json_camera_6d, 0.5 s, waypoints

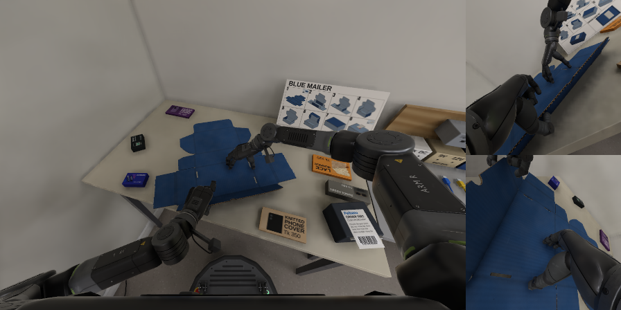R 39 53 736, -1 64 77, -100 -3 1, 91, tips 16 -6 125, 21 99 126, 4 102 124, -13 102 121, -28 101 104. L -77 158 597, 16 20 97, -26 95 -16, 28, tips 17 -17 107, 16 -77 108, 6 -44 74, -10 -40 66, -21 -39 60. Base. Head 0 49. Camera 1411, 0 -65 -76
{"right": {"position": [0.039, 0.053, 0.736], "rotation": [-0.031, 0.769, -0.639, -0.999, -0.030, 0.013], "gripper": 0.091, "thumb": [0.016, -0.006, 0.125], "index": [0.021, 0.099, 0.126], "middle": [0.004, 0.102, 0.124], "ring": [-0.013, 0.102, 0.121], "little": [-0.028, 0.101, 0.104]}, "left": {"position": [-0.077, 0.158, 0.597], "rotation": [0.952, 0.231, -0.201, -0.264, 0.952, -0.155], "gripper": 0.028, "thumb": [0.017, -0.017, 0.107], "index": [0.016, -0.077, 0.108], "middle": [0.006, -0.044, 0.074], "ring": [-0.010, -0.040, 0.066], "little": [-0.021, -0.039, 0.060]}, "base": [0.000, 0.000, 0.000], "head": [-0.002, 0.849]}

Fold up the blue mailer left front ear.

{"right": {"position": [0.042, 0.065, 0.744], "rotation": [-0.026, 0.763, -0.646, -1.000, -0.018, 0.019], "gripper": 0.076, "thumb": [0.015, 0.000, 0.126], "index": [0.021, 0.099, 0.126], "middle": [0.004, 0.099, 0.125], "ring": [-0.012, 0.102, 0.121], "little": [-0.028, 0.101, 0.104]}, "left": {"position": [-0.067, 0.100, 0.629], "rotation": [0.952, 0.229, -0.202, -0.278, 0.924, -0.263], "gripper": 0.027, "thumb": [0.015, -0.018, 0.105], "index": [0.016, -0.077, 0.108], "middle": [0.006, -0.044, 0.074], "ring": [-0.010, -0.040, 0.066], "little": [-0.021, -0.039, 0.060]}, "base": [0.000, 0.000, 0.000], "head": [0.000, 0.848]}
